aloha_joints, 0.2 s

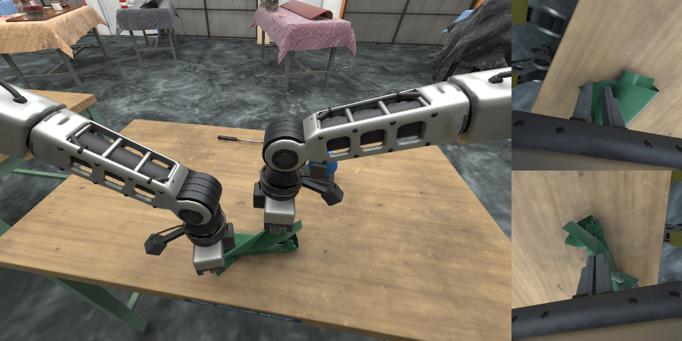R joints 99 18 -110 107 93 -71 -1, 374 -26 929, 0 0 -100, -100 5 0, 2. L joints 99 27 -126 121 80 -58 16, 326 98 864, 0 0 -100, 98 21 0, 15. Torso joints 439. Base. Camera 123 4 1318, 73 3 -68, 5 -100 0
[1.735, 0.471, -2.200, 2.106, 1.399, -1.019, 0.282, 0.14, 1.721, 0.319, -1.917, 1.861, 1.625, -1.243, -0.016, 0.01, 0.439, 0.000, 0.000, 0.000]

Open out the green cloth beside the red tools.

[1.734, 0.471, -2.199, 2.103, 1.406, -1.019, 0.275, 0.14, 1.721, 0.319, -1.916, 1.861, 1.625, -1.243, -0.016, 0.00, 0.439, 0.000, 0.000, 0.000]
